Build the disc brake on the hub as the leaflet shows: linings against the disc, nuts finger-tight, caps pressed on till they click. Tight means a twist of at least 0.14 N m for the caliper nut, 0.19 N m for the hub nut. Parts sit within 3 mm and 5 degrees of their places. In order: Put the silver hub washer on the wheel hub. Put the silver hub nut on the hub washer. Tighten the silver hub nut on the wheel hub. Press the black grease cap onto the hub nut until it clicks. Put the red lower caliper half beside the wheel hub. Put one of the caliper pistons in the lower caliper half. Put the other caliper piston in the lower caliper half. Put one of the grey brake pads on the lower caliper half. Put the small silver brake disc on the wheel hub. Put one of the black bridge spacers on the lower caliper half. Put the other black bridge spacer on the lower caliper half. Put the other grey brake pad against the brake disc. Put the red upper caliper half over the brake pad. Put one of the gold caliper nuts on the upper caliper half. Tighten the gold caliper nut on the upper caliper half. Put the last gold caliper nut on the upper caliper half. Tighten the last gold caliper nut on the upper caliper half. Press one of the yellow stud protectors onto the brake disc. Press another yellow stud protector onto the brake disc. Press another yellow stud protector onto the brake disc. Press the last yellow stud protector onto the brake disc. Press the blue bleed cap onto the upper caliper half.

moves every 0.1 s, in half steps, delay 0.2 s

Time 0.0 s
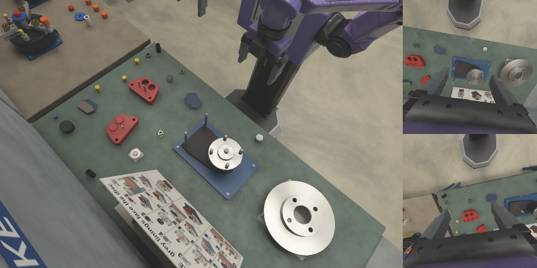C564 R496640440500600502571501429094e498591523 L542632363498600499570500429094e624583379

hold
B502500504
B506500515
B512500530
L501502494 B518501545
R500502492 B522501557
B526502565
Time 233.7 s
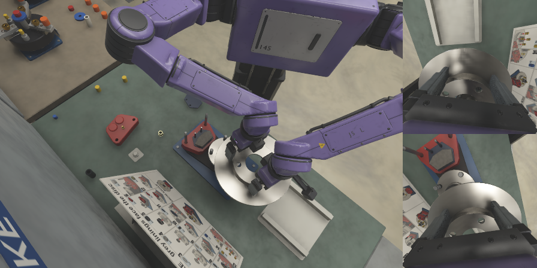C564 R537677326499600500587501550094e464595355 L552678299501600502414501449094e621580324

R490482510 L458484542505502505500
R491482510493502496500 L458484540
R491482510493502496500 L458484542505500505500
R490482510 L458484542505500505500
R489482512492500498500 L458484542505500505500
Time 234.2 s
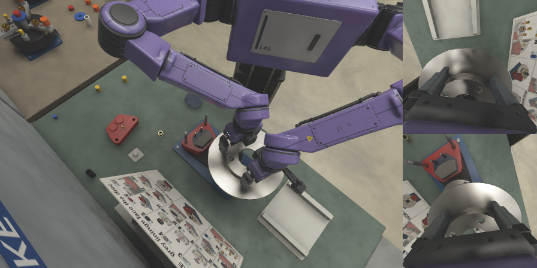C564 R533678331499600501588501548094e459595359 L547678303501600502413501451094e617580324

R489482512492500498500 L460484542
R489482512492500498500 L460484542505500505500
R490482510492500498500 L460486542
R490482510492500498500 L460486540505500505500
R490482510492500498500 L460486540
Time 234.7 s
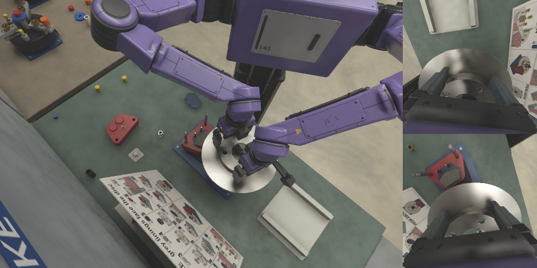C564 R528677336499600500589501545094e455595364 L541678307500600502412501453094e612580325

R489482512492500498500e478504526 L460486540505500505500
R489484512492500498500e478504526 L460486540
R490484510492500498500 L462486540505500505500
R492484508492500498500 L462486539
R495484505 L467486536
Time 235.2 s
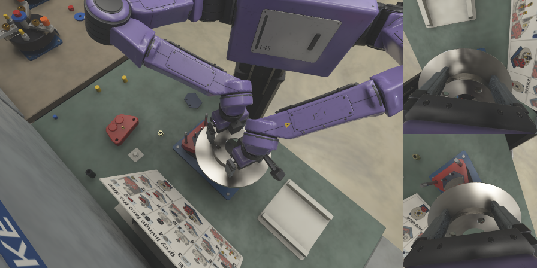C564 R524678340499600500590501543094e450596369 L536678312500600502410501456094e608580326

R498484502 L470486532505498503500
R501484496
L480486526
R508484492
hold
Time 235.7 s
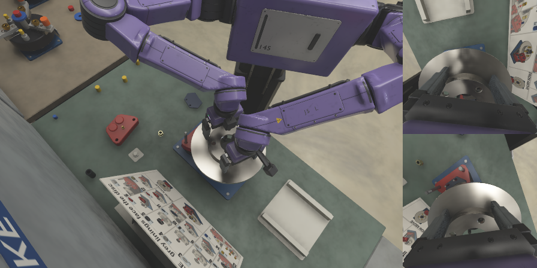C564 R521678342499600500591501542094e448596372 L533678314500600502410501457094e605580327

R510482490
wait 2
R510484490
R511486488 L485488521
R511488488 L485492521
R511492488 L485494521
R511494488492496498500 L485496521
R511496488 L485498521e499512496
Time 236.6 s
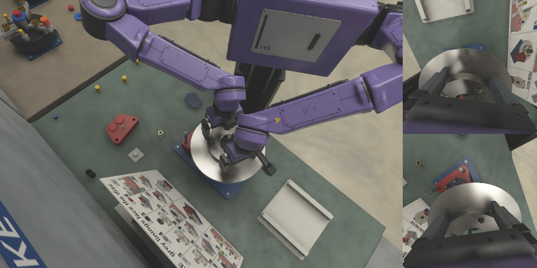C564 R521678343499600500591501542094e448597372 L533679314500600502410501457094e605581327

R511498488 L483502521e497514495
R511500488 L485504521
R511502488 L485506519
R511504488 L485506519
R511502488 L485506521
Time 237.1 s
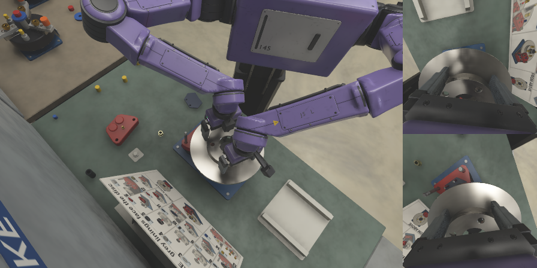C564 R521682342499600501591500541094e448598371 L533682314500600502410501457094e604583326

R511502488 L485504521
R511502488 L487504522
R511502488 L487504522
R511500488 L487504522
R511498486 L484502523
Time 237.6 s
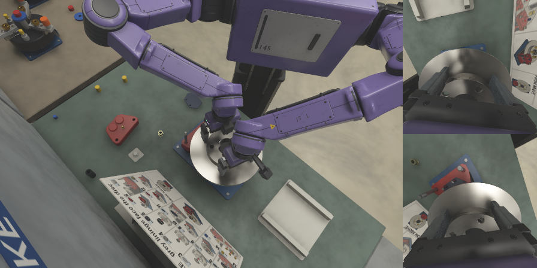C564 R521686342499600501591500542094e448600370 L533686314500600502410501457094e603586326

R513496487e503506495 L484498523
R513492489 L484496523
R513490489
L486490524
hold
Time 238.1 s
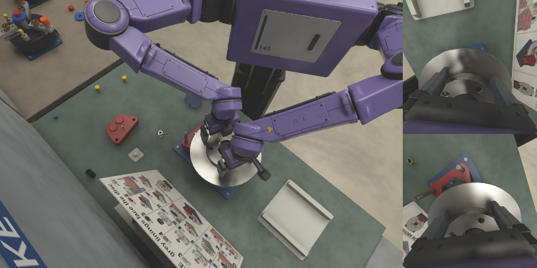C564 R521689342499600501591500542094e449602369 L533689314501600502410501457094e602587326

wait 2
R511484488
L485486521
R511486488 L485488521
R511488488 L487490522
R511490488 L487492520
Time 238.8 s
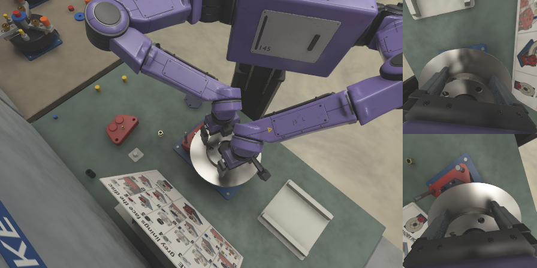C564 R521689342499600501591500542094e449602369 L533690314501600502410501457094e602588326

R511492486 L487494520507494506500
R511492486 L487494520
R511492488 L487494520
R511494488 L487496522
R509494490 L485496521505496503500
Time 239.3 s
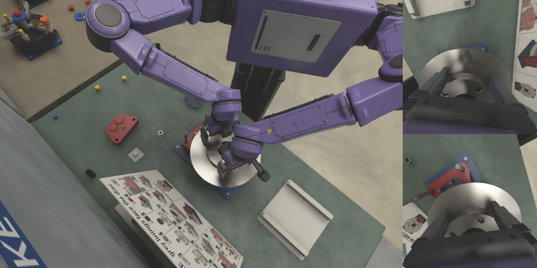C564 R521691342499600500591501542094e449603369 L533692314500600502410501456094e602588325

R509494488 L485496521
R509494488 L485496521
R511492488 L485496521
R511490488 L485494521
R511488488
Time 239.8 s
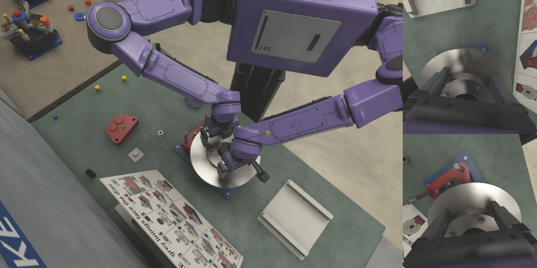C564 R521693342499600500591501542094e449604368 L533694314500600502410501456094e601590325

L485490521
hold
hold
R511484488
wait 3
R509486488 L485488521
R511488488
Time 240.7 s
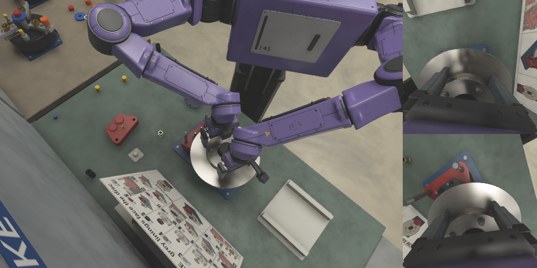C564 R521694342499600501591501542094e449604368 L533695314500600502410501457094e601590325

R511490488 L485492521
R511490488 L485492521
R511492488 L485494521
R511492488 L485494521
R509494490 L485496521
R509492490 L483496521
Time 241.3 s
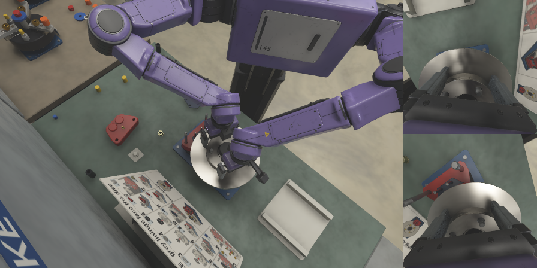C564 R521695342499600500591501542094e450605367 L533696314500600502410501457094e601591325

R509492490 L484494523
R509492490 L484496523
R509492488 L482494523
R509492488 L482494523
R509492488e498504500 L482494523
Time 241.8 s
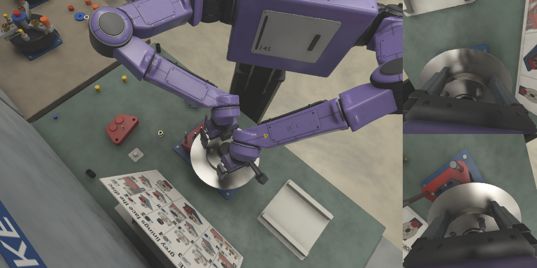C564 R521697342499600500591501542094e450606367 L533698314500600502410501456094e600592325

R509494488 L484496523
R509496488 L484498523
R511498488 L484500523
R511500488 L485502521
R509502488 L484504523
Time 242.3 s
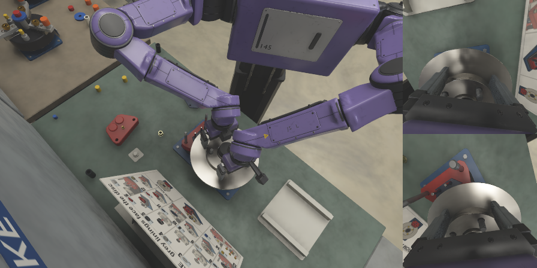C564 R521698342498600500591501542094e450606366 L533698314499600502410500457094e600592325

R509504488
L484506523
hold
R509506488
hold
hold
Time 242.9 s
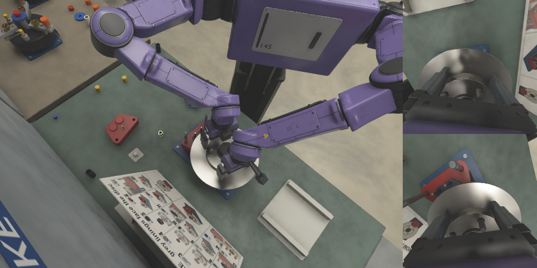C564 R521698342498600499591502542094e450606367 L533698314499600502410500457094e600592325

R509504490 L485506521
L487506520
R508504494 L488506516
R507504495 L491506512
R504504499 L492506508
R503504503 L495506503
R501502506 L497504497
R500502510 L499504494
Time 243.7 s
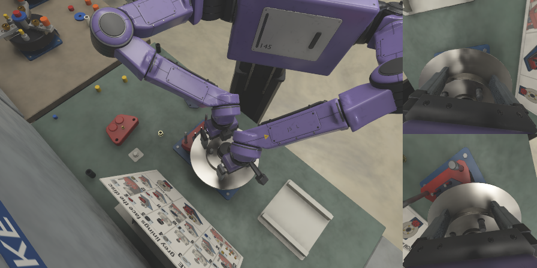C564 R521698342498600498591502542094e450607367 L533698314499600503410501456094e600593324

R499498512 L501500488
R495492513 L503494486
R496484509 L505484489e515498495
R496476509 L504474491
R498466508 L504464493
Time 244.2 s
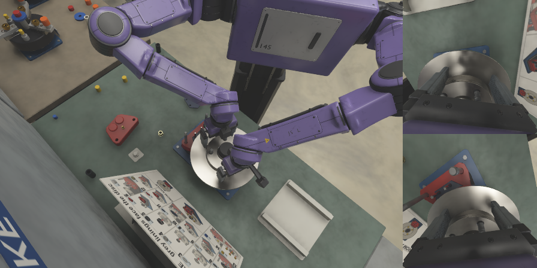C564 R520697344500600497590501543094e448606369 L533698312499600504411501455094e602594324

R499456506 L504454493
R499446504 L501446494
R500440500e492474519 L501440494
R502440500 L501440494
R502446500 L501446496
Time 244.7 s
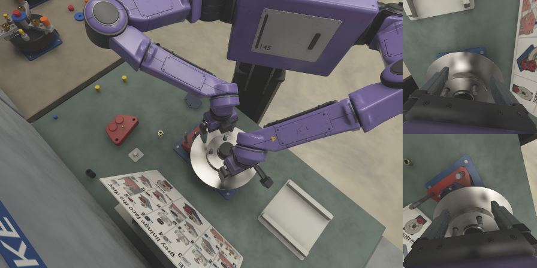C564 R520689345500600497590501543094e446602373 L534690310498600504411500455094e605588324

R500460500 L501460496
R500474500 L500474498
hold
L500494500
hold
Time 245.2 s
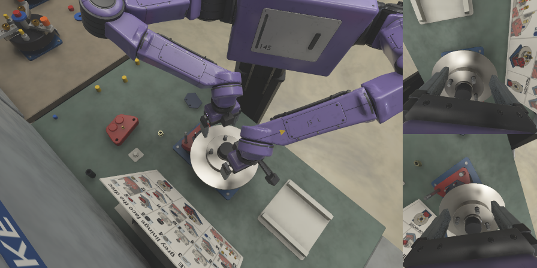C564 R520680345500600497590501543094e446598375 L534681310498600504411500455094e607584325

hold
L500500500
hold
R496498499 L502500498
R488498497500504500500 L507498497502498502500
R469496493502510500496 L517492496503494503500
R447498488502520500500 L530486495507492506500
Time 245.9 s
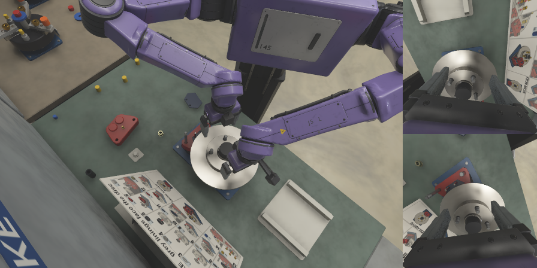C564 R520679345500600497590501543094e445598376 L534680309498600504411501455094e607584325

R426496481502528500491 L543480491511488507500
R409496477500534500500e463526582 L554476488514486509500
R398494479502538500496e465532590 L558476487516484510500e583500486
R390494479500540502500 L560480489518482512500e587504487
R389498483500542502494 L555486494517482514500
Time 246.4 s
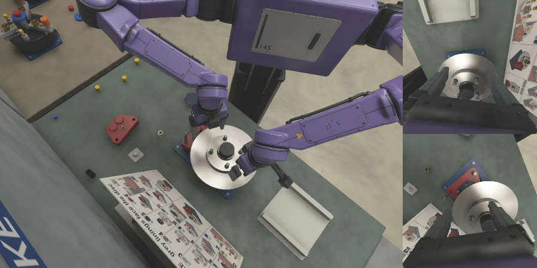C564 R507679342500600498596501527081e439602390 L542677307493599510414499448094e619582323

R388500487497542503500 L550490497517482514500
R386506494495542503494 L545496500515482514500
R385510500491542502500 L543498502515482516500
R384514504491542504494 L539500501515484516500
R384514506489542504500 L539500501515484516500
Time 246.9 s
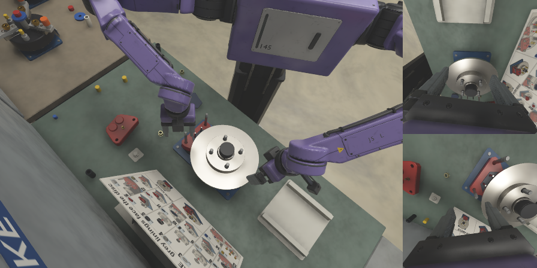C564 R484679339499600497600501498069e435610409 L553674306481596520422498437094e636584322

R384512506489544504494 L539502499515484516500
R386514507489544504500 L539502499515482516500
R390514505491542504495 L539502501515482516500
R394518504491540504500 L539500501515482516500
R402520498491536504497 L539500501515484516500
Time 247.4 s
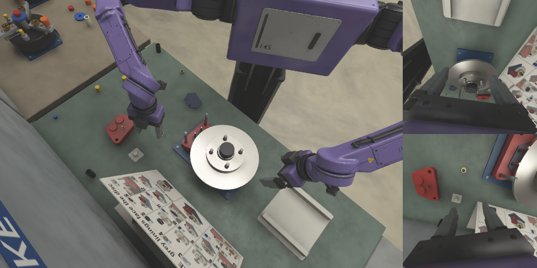C564 R460682340495599490594501467052e437619426 L561674306467590527431496428094e650588323

R412522490493530505500 L539500499517482516500
R423522478495524505500 L539500499517482516500
R433522468495520505500 L539500499515482516500
R439522461495516503497 L537500498513484515500
R444522458495514503500 L533500499511486513500
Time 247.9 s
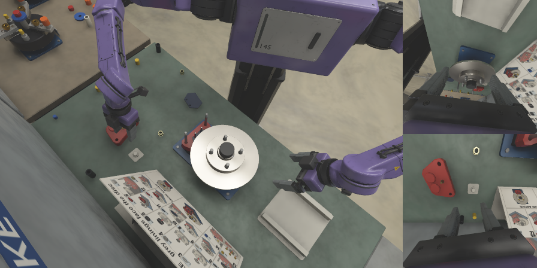C564 R442686339490599486584501446049e438620428 L569674306453583532441498419094e663593327

R444522458495512503500 L526500502510490510500
R444524456495512503500 L518500500508492508500
R444524456495514503497
R444524456495514503500
R444522456495514503500
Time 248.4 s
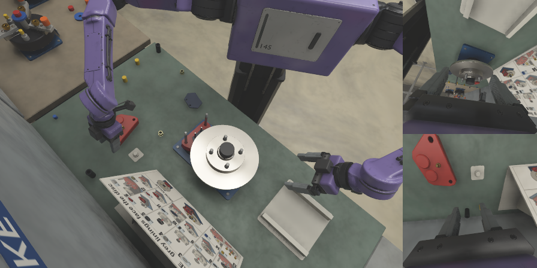C564 R430691330487598485578501438043e436615418 L575674306444576533449499414094e670597330

R444524458497512503500
R447522461497512503497
R453520464497510503500
R462516471495510503500
R472512479
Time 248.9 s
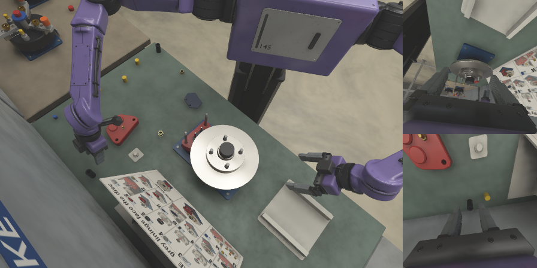C564 R418696322483597485572501431040e435610406 L575674305443575533449499414094e670597330

R484508488498504502500
hold
hold
L502500500
hold
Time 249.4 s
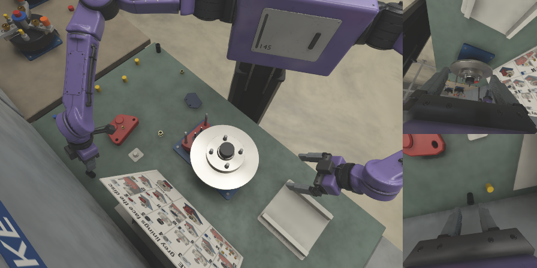C564 R413698318482597483569501428040e436609401 L575674305443575533449499414094e670597330

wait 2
R500504500
R498510498500500500503
R497520495
R495530493500498500494e503508478
R494540490e504508472
R494546490e504512466
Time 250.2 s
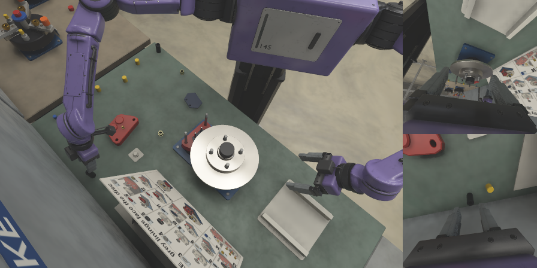C564 R413700318482597483569501428039e436609399 L575674305443575533449499414094e670597330

R492546490
R492544492502500500500
R492540492
R494536492 L500500500
R495530493
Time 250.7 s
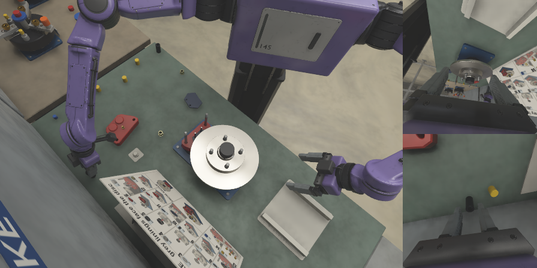C564 R412710316482597484570501428037e438611392 L575674305443575533449499414094e670597330

R495526495
R497518497
R498512498
hold
R498502500
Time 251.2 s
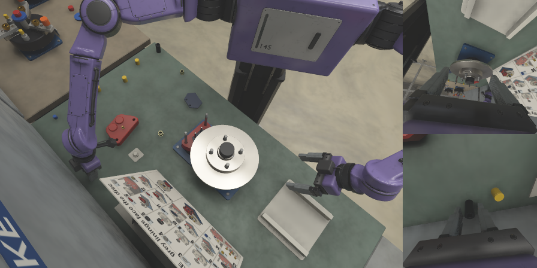C564 R411716314482597484570502428037e439613388 L575674305443575533449499414094e670597330

hold
hold
hold
R500500500500500500494
hold
hold
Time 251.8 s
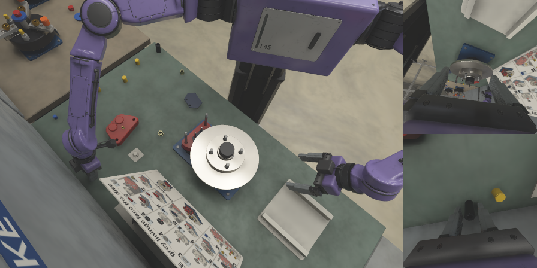C564 R410716314482597484570502428035e439613387 L575674305443575533449499414094e670597330

R500500500500500500497
R500500502500500500494
R500500502500500500494
R500500500500500500494
R500498500500500500494
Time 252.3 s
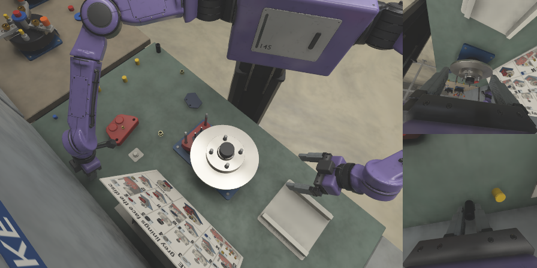C564 R410716314482597484570502428022e439613387 L575674305443575533449499414094e670597330

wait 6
R502498500
hold
hold
R500498500
hold
hold
R502494498
R504488499
R506476501
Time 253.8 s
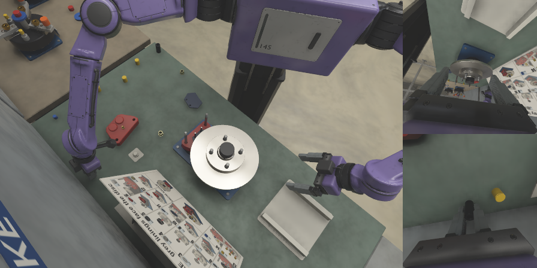C564 R410716314482597484570502428021e439613388 L575674305443575533449500414094e670597330

R505464503
R510452509500496500500
R516440512500492500500
R524432522500484500500
R532424532500474500500
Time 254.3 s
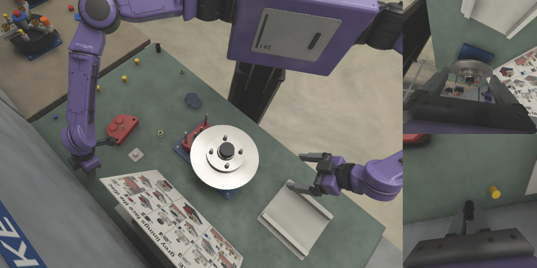C564 R412710315482597484571502429021e437610393 L575674305443575533449500414094e670597330

R542416542500464500500
R548412548502458500500
R552420549502454500500
R555432546502452500500
R559448538500450498500
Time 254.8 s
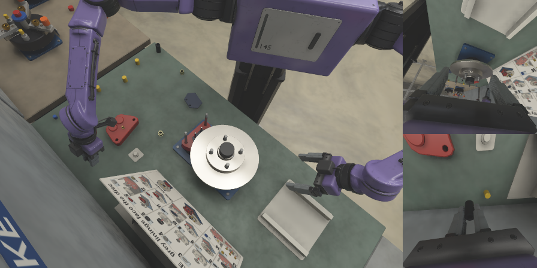C564 R419693322485597480584502446021e435612414 L575674305443575533449500414094e670597330

R560462532500450498500
R561472530502450498500
R561478530502450500500
R563482529502448500500
R563484529500448500500
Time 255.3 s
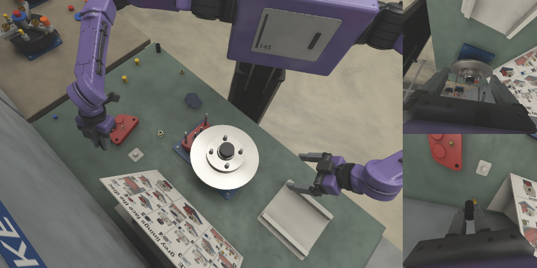C564 R431683330493597477598502479021e438620426 L575674305443575533449500414094e670597330

R563484529500448498500
R563484531500450498500
R565482531500450500500
R565482531500450500500
R565480529500450500500
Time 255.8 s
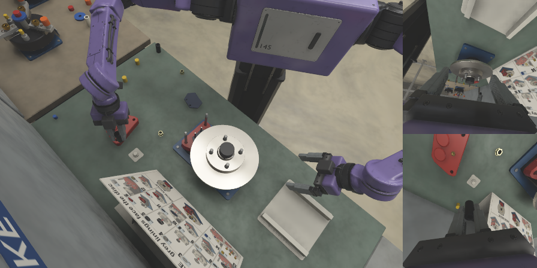C564 R443680336502597476599502515021e440624433 L575674305443575533449500414094e670597330

R566482527502448498500
R564482527502450498500
R564484523500450500500
R569486520500452500500
R576490516500454500500
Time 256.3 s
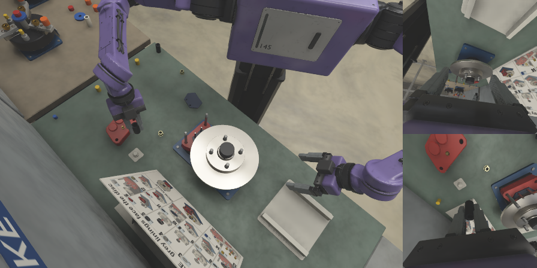C564 R456676342511597478587502550021e442626436 L575674305443575533449500414094e670597330

R584494511500456498500
R589498506500458498500
R590502502500460498500
R588504500500460500500
R589504498500462500500
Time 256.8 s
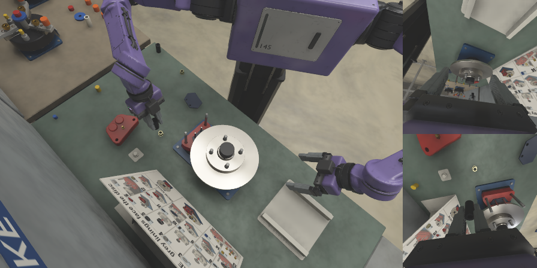C564 R472675344517597483566502575021e440623432 L575674305443575533449499414094e670597330

R584506499500464500500
R570508500500470500500
R553510500500476498500
R535510500
R518506500500492498500
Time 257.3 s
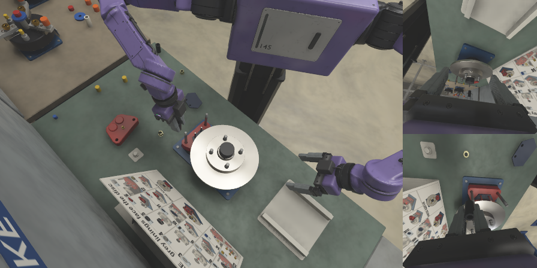C564 R489676343520597488545502589021e436615420 L575674305443575533449499414094e670597330

hold
hold
R500500500
hold
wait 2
R500502500
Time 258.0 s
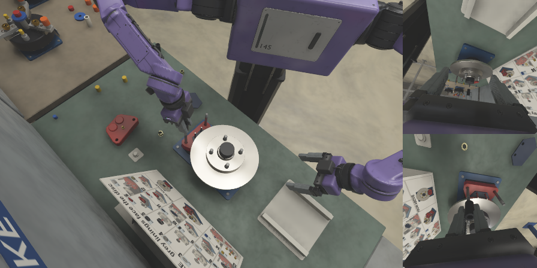C564 R492677343522597490540501592021e436614418 L575674305443575533449500414094e670597330

hold
R500504498
R500504498
R501506496
R501508496
R500508498
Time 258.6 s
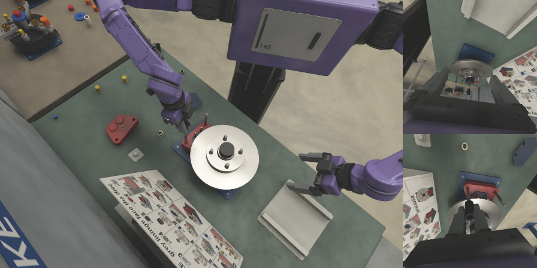C564 R492678343522597490540501592021e436614417 L575674305443575533449499414094e670597330

R502506500
R502504500
hold
R500502500
hold
